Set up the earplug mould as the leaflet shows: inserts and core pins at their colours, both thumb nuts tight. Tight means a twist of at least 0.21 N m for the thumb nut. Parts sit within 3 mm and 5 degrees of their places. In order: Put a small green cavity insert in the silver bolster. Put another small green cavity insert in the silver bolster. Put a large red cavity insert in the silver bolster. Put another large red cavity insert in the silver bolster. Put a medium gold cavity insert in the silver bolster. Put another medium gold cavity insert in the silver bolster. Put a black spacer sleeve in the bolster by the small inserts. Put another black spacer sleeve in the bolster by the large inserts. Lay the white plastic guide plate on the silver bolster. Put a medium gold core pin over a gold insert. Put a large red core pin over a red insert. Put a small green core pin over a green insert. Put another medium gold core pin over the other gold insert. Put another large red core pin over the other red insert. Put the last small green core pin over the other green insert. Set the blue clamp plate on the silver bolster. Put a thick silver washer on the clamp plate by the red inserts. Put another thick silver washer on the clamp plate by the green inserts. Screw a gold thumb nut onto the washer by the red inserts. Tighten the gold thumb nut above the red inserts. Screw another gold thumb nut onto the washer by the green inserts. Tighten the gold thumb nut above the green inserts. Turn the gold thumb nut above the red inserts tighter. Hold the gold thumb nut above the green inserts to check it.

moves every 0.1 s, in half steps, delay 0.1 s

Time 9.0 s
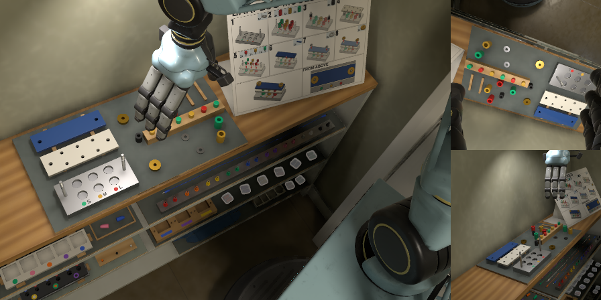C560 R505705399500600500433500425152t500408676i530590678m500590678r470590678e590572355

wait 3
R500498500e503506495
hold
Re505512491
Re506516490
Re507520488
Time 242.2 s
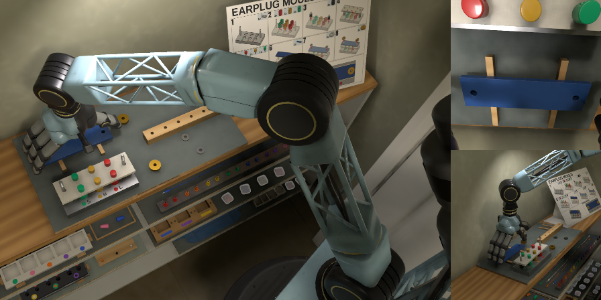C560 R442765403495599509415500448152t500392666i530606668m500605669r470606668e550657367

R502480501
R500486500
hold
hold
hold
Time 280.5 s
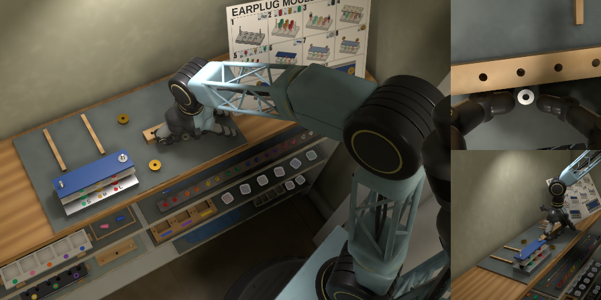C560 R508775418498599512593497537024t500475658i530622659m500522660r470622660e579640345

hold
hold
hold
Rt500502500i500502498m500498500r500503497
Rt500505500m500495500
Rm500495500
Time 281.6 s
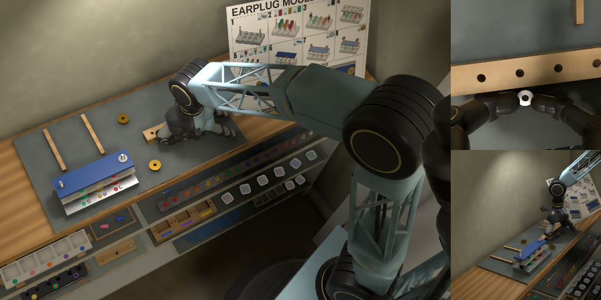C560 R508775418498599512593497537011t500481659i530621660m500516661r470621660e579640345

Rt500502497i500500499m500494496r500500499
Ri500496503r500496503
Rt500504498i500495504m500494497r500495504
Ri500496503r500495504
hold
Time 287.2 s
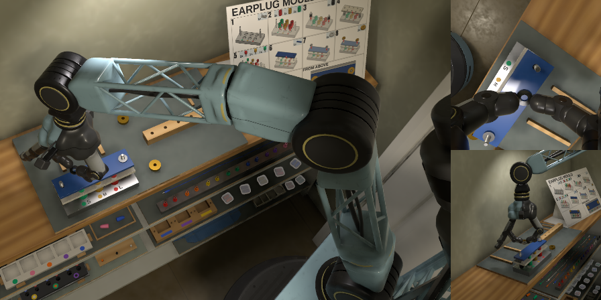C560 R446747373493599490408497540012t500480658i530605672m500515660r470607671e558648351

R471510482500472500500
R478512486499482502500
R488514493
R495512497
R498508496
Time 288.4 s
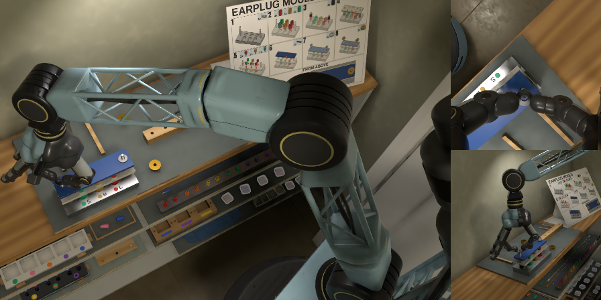C560 R440751369494599488403497524012t500480658i530605672m500515660r470607671e553651353

R500502500
R500502500
R502504501
R502504501
R500504500
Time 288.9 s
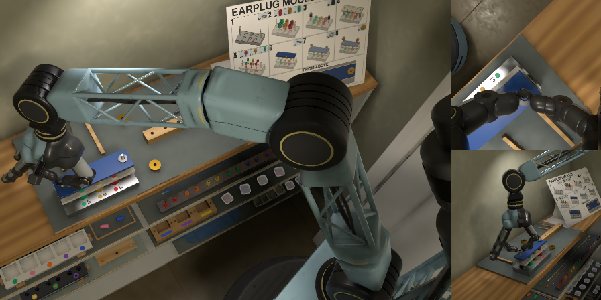C560 R440752370494599488403497524012t500480658i530605672m500515660r470607671e552651353

R501504498
R501506498
R502506501
R502508501
R502508501
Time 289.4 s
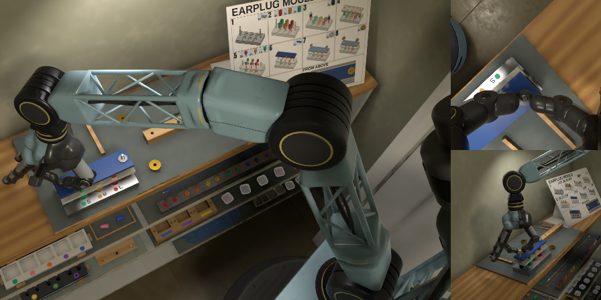C560 R440754370494599488403497524012t500480658i530605672m500515660r470607671e552652353

R500508500
R500508500
R500506500
hold
R500502500
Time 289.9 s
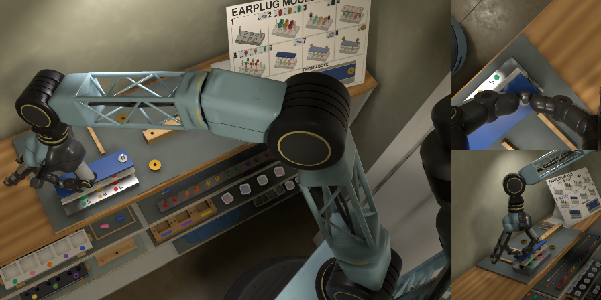C560 R440756369494599488403497524011t500480658i530605672m500515660r470607671e552652353

hold
hold
hold
Rt500502499i500503498m500497499r500502499
Rt500501500i500501500m500499500r500501500
Rt500499500m500501500
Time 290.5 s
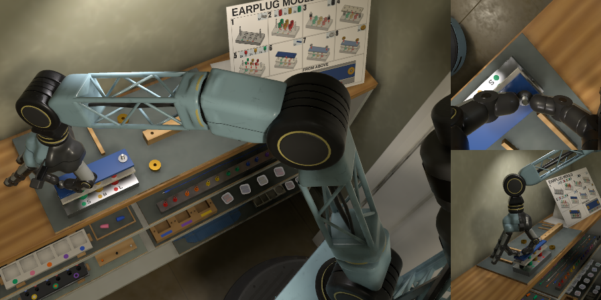C560 R440756369494599488403497524012t500480658i530604673m500515661r470608671e552652353

hold
Rt500498500m500502500
Rt500496500i500508494m500505500r500508495
Rt500495500i500513491m500507500r500512491
Rt500497499i500515489r500509494
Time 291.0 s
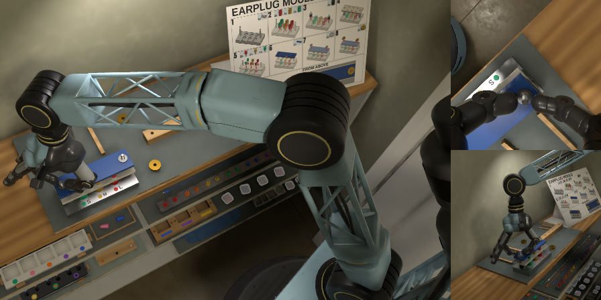C560 R440756369494599488403497524019t500477658i530611668m500519661r470612668e552652353

Ri500512490r500510492
Ri500507494r500508493
Ri500505496m500500499r500505496
Rr500505496
Rr500505496
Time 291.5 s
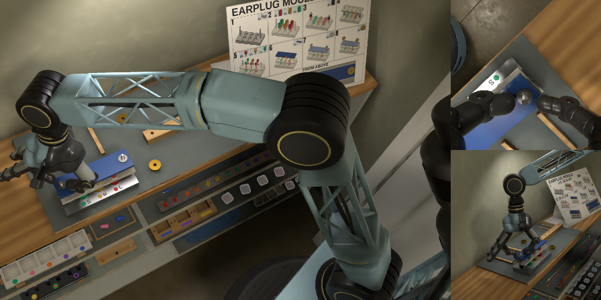C560 R440756369494599488403497524023t500475657i530623659m500522660r470621660e552652353

Ri500502498r500503497
hold
hold
R500492500
R500484500
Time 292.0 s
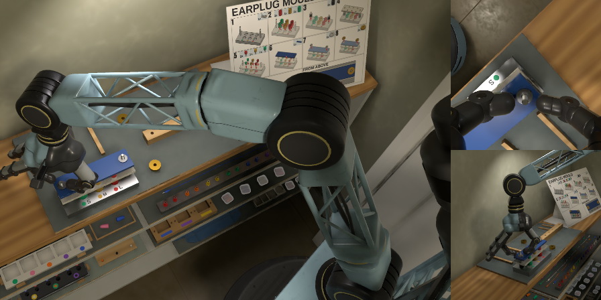C560 R440755369494599488403497524023t500475657i530625657m500522660r470624657e552652353

R500476500
R500472500501498498500
R503472499504494498500
R504472500509488496500
R506472501512482496500
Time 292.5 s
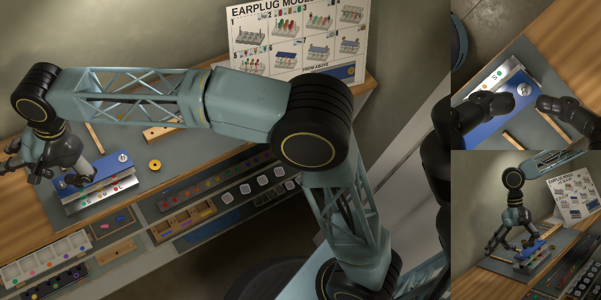C560 R441748370496600491402498519024t500475657i530625657m500522660r470624657e553651351

R506474501513480494500
R506480501510484495500
R502486501509488496500
hold
hold
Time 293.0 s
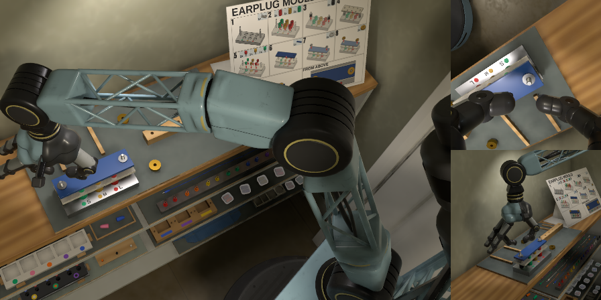C560 R442744370500600500400500506024t500475657i530625657m500522660r470624657e553650349

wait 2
Rt500500501m500501501
Rt500492508m500508507
Rt500473519m500529518
Rt500448520m500546519
Rt500443511m500553511
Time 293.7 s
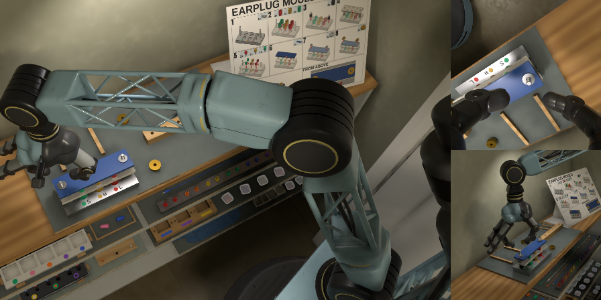C560 R442744370500600500400500506071t500453675i530625657m500548677r470624657e553651349

Rt500459502m500537502
Rt500478498m500523498
Rt500488497m500512498
hold
R503498499500498500500t500499499m500499500
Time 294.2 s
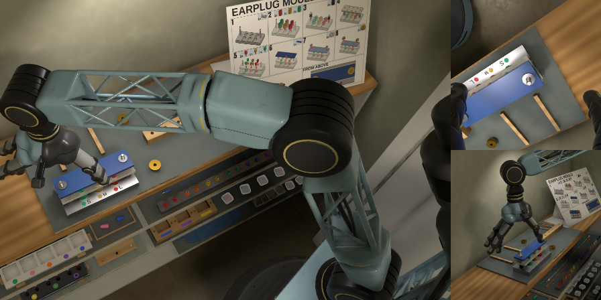C560 R442744370500600500400500506152t500409677i530625657m500590678r470624657e553651349

R508498502500490500500t500504499m500493500
R513500506500482500500t500507500m500490500
R520500510500474500500t500509499m500490499
R525500513500466500500t500510499m500490499
R530498516500464500500t500509500m500490500
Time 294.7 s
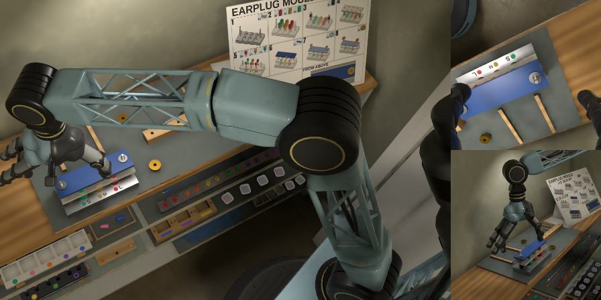C560 R446744372500600500401500487134t500419676i530625657m500577678r470624657e556649350

R528500515500464500500t500508500m500489500
R528500515500462500500t500507500m500489500
R528500515498462499500t500507500m500488500
R527500517498464499500t500507500m500489500
R527500514500464500500t500507500m500489500
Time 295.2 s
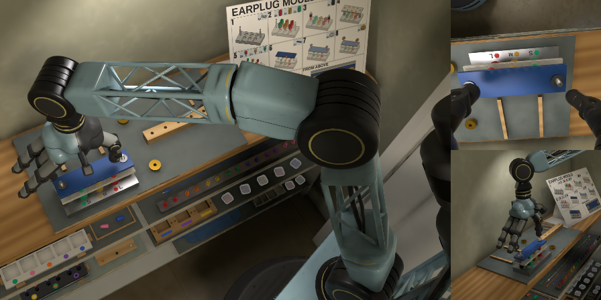C560 R454744376500600499412500453107t500430676i530625657m500560678r470624657e563646352

R528500515500464500500t500508500m500488500
R530498516500464500500t500509500m500488500
R528498515500464500500t500509499m500488500
R531502514501464498500t500510499m500488500
R531504514501462498500t500510500m500488500
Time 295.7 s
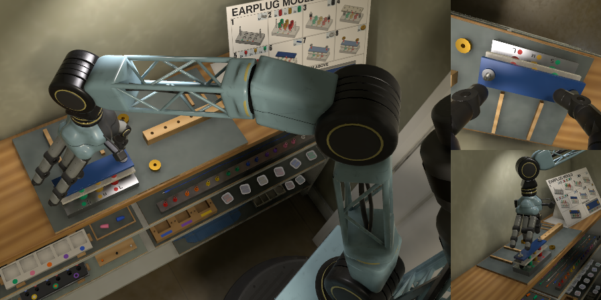C560 R462744380500600500433500426079t500441676i530625657m500543678r470624657e569644352

R531502514500462500500t500510500m500490500
R533500515500464500500t500510500m500495500
R531502514500464500500t500510500m500496500
R531504514500464500500t500511500
R531502514500464500500t500512500
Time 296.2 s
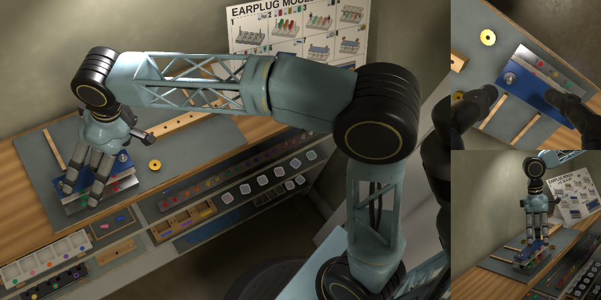C560 R470745385500600500463500407055t500454676i530625657m500533678r470624657e576642352

R531500514500464500500t500501500m500498500
R531500514499464497500t500505499i500497502m500490498r500497502
R533502515499464497500t500501500i500499500m500501500r500501500
R530502516500464500500t500505500i500501499m500502500
R530502516500462500500t500504500
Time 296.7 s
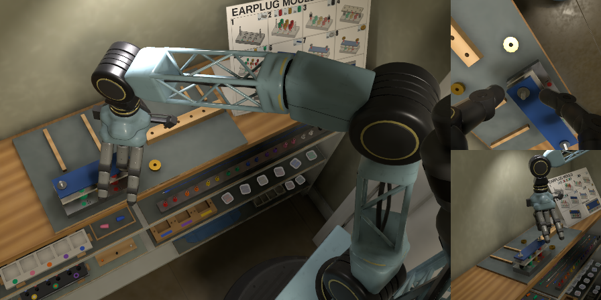C560 R478745389500600500497500400046t500461676i530623658m500530678r470624657e581640351

R531504514500462500500t500502500i500501500m500498500
R529508513500464500500t500507498i500496504m500488497r500495505
R528514512500464500500t500502500i500499501m500501500r500500501
R525524513500464500500
R524530510500464500500i500502498r500502498
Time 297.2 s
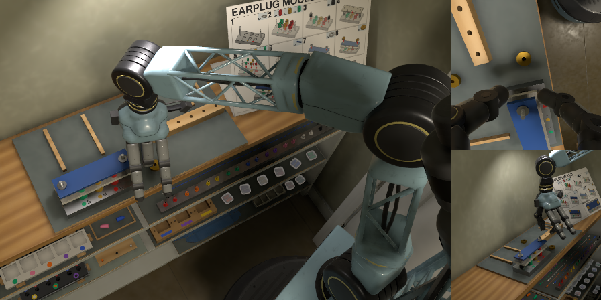C560 R486749393500600500532500405040t500466675i530623658m500529677r470623658e586639350

R523532509500464500500
R520532510500466500500
R514534508501480498500
R507536504r500503497
R502536501
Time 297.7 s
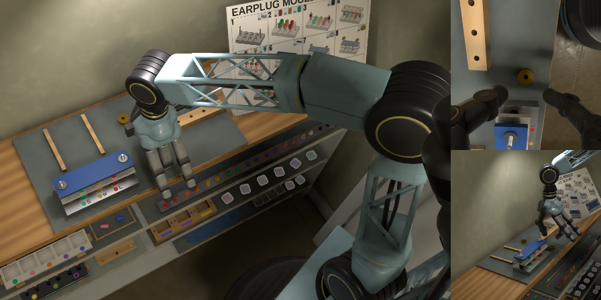C560 R490758395501600500553500415044t500465676i530625657m500532678r470622659e585639352

R502534501
R503528499
R500518500
R500508500
hold
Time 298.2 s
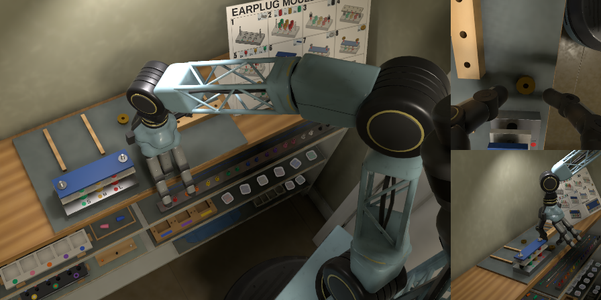C560 R490764395501600500552500415044t500465676i530625657m500532678r470622659e584640355

hold
hold
R500504500
R500508500
R500514500
R502516501
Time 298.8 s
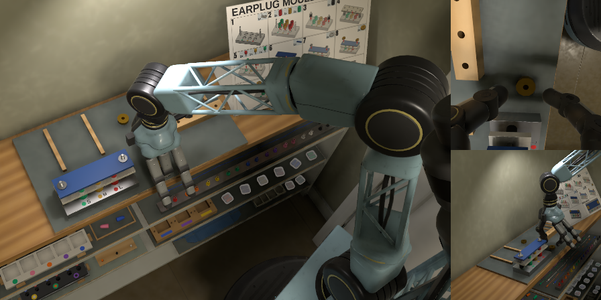C560 R490766395501600500552500415044t500465676i530625657m500532678r470622659e583641355

R502516501
R500516500
R500516500
R500512500
R500508500
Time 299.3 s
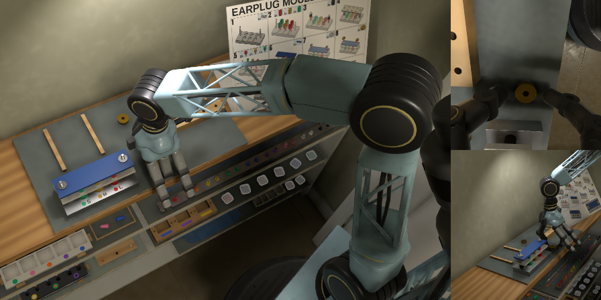C560 R490770395501600500552500415044t500465676i530625657m500532678r470622659e582641357

R500506500
R500504500
R501502498
hold
R500502500
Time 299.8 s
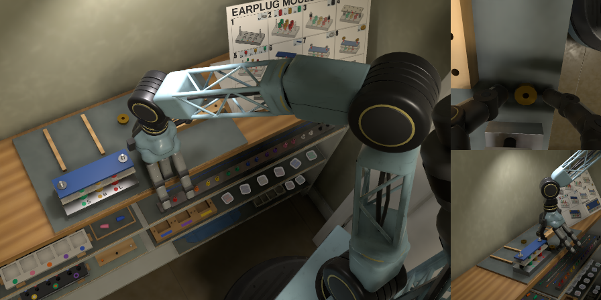C560 R490771395501600500552500415044t500465676i530625657m500532678r470622659e582642357

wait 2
Rt500501500m500499500r500502498
Rt500505500m500495500
Rt500508500m500492500
Rt500511500m500490500r500503497
Rt500508498i500497503m500489497r500502498
R501498498t500516495i500493506m500477492r500498501
R501494498t500522492i500493506m500469486r500495504
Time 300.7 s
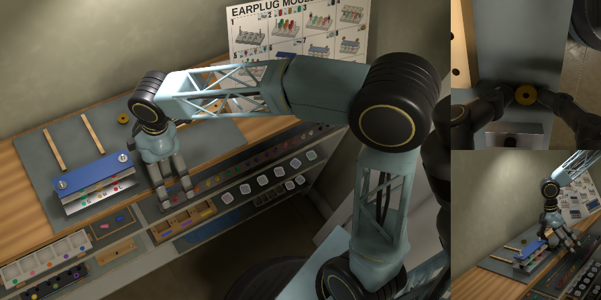C560 R490771395500600500552500415025t500474675i530624658m500522677r470620661e582642357

R500488500i500492506r500493505
R499484502i500492506m500472488r500495504
R499482502i500492506r500497502
R500480500t500518493i500492505m500473488r500499501
R500482500i500492505m500473489
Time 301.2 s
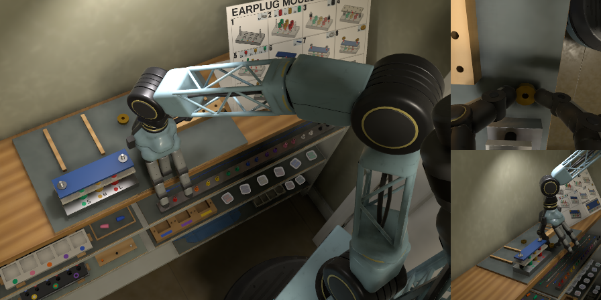C560 R490768395501600500552500415021t500476675i530612667m500521677r470609669e583641356

R502484501t500516494i500492505m500474489r500498501
Ri500492505m500475489
Ri500492504m500475490
Rt500515495i500495502m500476490r500497502
Ri500497501r500495503
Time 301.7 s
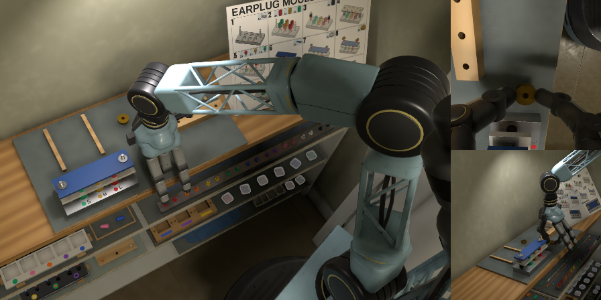C560 R490765395501600500552500415021t500476675i530599674m500521677r470607671e584640355

R500496500i500496501r500496502
R498486499500496500500t500515495m500477491r500498501
R497474498500490500500i500497501r500498501
R497462498500484500500r500497501
R494452499500482500500
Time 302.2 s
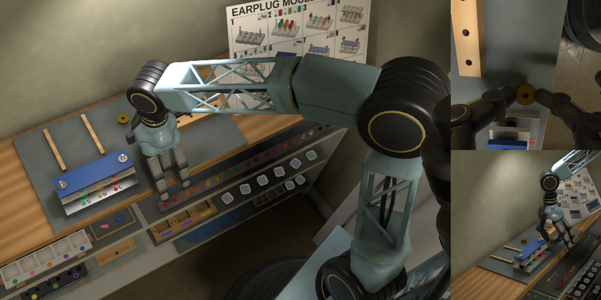C560 R490761395501600500557500418022t500476675i530595676m500521677r470602673e585640353

R490450496500480500500
R486452496500478500500t500514495m500478491r500496501
R480458495500474500500
R471462494500472500500m500479492r500496502
R464468490500470500500t500513495
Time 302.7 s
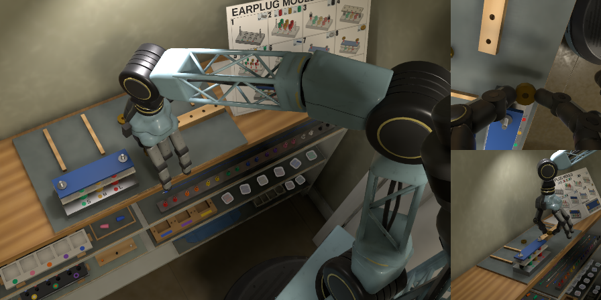C560 R486749394500600501573500432022t500476675i530594676m500521677r470596675e586639352

R460474489500470500500
R449484487500472500500
R442498483498476499500
R459508487499486502500
R484512492
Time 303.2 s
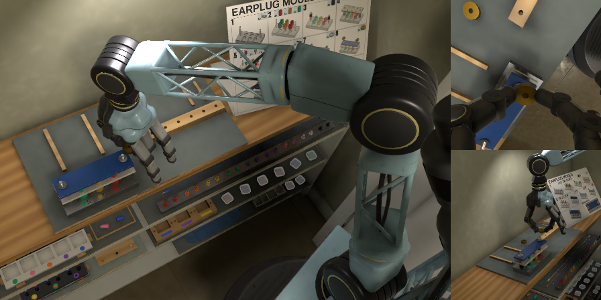C560 R473745390501600500588499452022t500476675i530594676m500521677r470595676e579642358

R498508496
R498508499500500500500
hold
hold
hold
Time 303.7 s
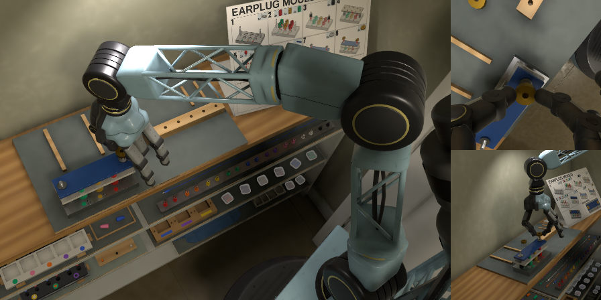C560 R472747389500600500588500452022t500476675i530594676m500521677r470595676e578643358

R500500500
R500502500
R500504500
R500504500
hold
R500502500
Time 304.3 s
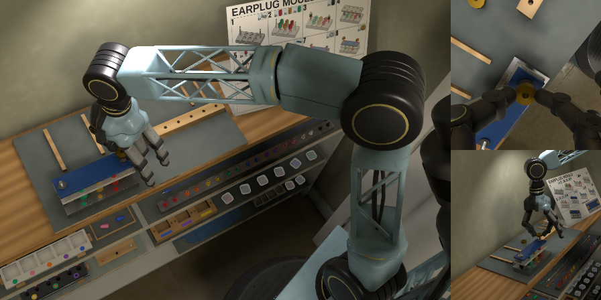C560 R472747389500600500588500452022t500476675i530594676m500521677r470595676e578643359

R502502501
R502504501
hold
R500504500
hold
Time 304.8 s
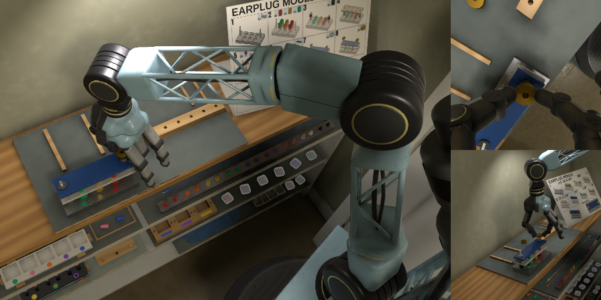C560 R472748390500600500588500452022t500476675i530594676m500521677r470595676e578643359

hold
hold
R500500500
R500502500
R500504500
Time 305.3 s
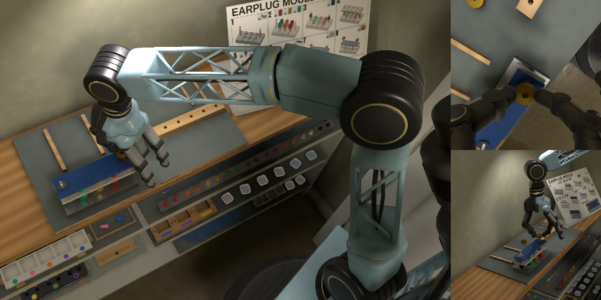C560 R472749389500600500588500452022t500476675i530594676m500521677r470595676e578643359

R500504500
hold
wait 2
R500500500
R500502500
R500504500
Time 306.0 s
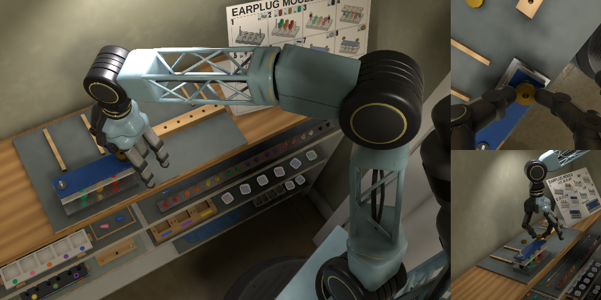C560 R472750389500600500588500452022t500476675i530594676m500521677r470595676e577643359

R502504501
hold
R500500500
hold
hold
